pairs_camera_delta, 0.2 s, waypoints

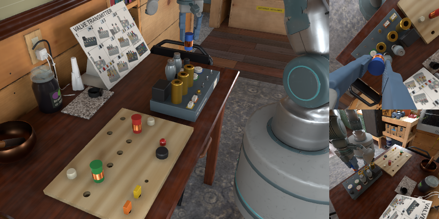R 77 -280 1128, -1 81 59, -100 5 -8, 32. Camera 696, 0 -80 -59

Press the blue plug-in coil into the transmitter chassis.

position x=+34 y=-37 z=+41 rotation rx=+0.5 ry=+0.2 rz=-0.2 grip=-32
